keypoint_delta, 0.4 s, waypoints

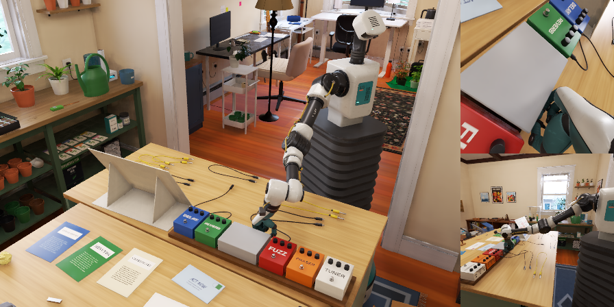R 146 1019 1178, 36 91 -21, -79 42 45, 1, tips 17 34 107, 19 55 108, 7 45 63, -10 43 56, -22 42 51. Base. Camera 1051, 0 48 88, 100 0 0

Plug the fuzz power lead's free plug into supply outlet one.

R501501503498502502505498498t502503499i500497499m500499504r500499504l500499503 B500500500
